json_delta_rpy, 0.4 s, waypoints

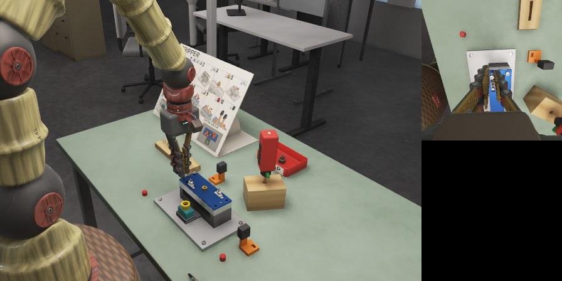R 477 139 113, -1 -1 -100, 99 -14 0, 10. Camera -100 -562 735, 60 61 -51, 71 -70 0

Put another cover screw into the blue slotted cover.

{"arm": {"position": {"x": 0.0, "y": -0.1, "z": -9.9}, "rotation": {"roll": 0.0, "pitch": -0.1, "yaw": 0.0}, "grip": 0.05}}
